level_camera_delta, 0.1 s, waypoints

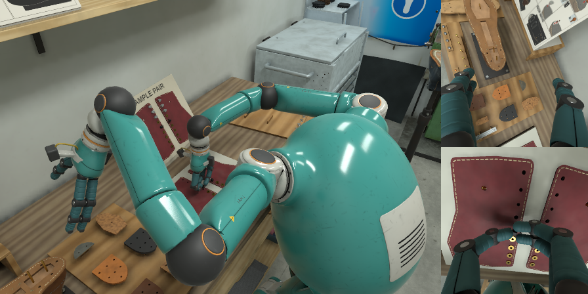R -64 754 824, 0 100 0, 38 0 92, 1, tips 0 -11 130, 12 6 130, -12 9 131. L -319 482 489, -54 82 -18, -55 -19 81, 126, tips 0 75 145, 12 -74 147, -12 -74 147. Base. Camera 1611, 0 58 81, 100 0 0

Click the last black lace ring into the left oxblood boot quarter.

R500503500500500500499t500503498i500500500m500496498 L500500500500500500500 B500500500
